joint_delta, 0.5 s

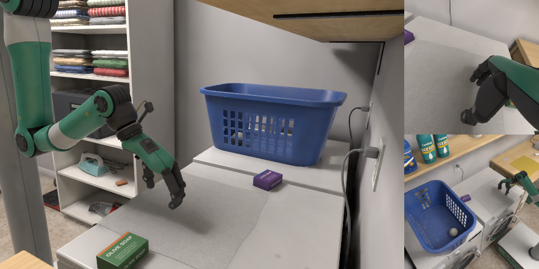R joints 0 -14 134 3 -89 18, 467 49 68, -7 23 -97, 97 -21 -12, 81, tips 21 7 153, 30 109 155, 6 109 154. Camera 866 -482 425, -45 84 -29, 88 48 2

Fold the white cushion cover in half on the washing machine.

R777476471833487201499t500500500i500500500m500499500
